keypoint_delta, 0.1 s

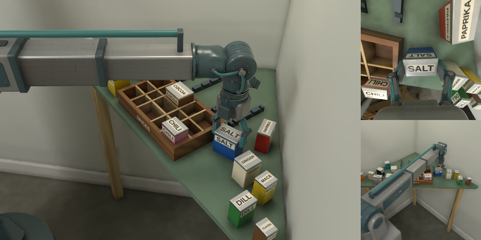R 131 648 671, 0 100 0, 79 0 -62, 69. Camera 711, 0 66 75, 100 0 0

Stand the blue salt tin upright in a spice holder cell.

R500500500508500494492500506
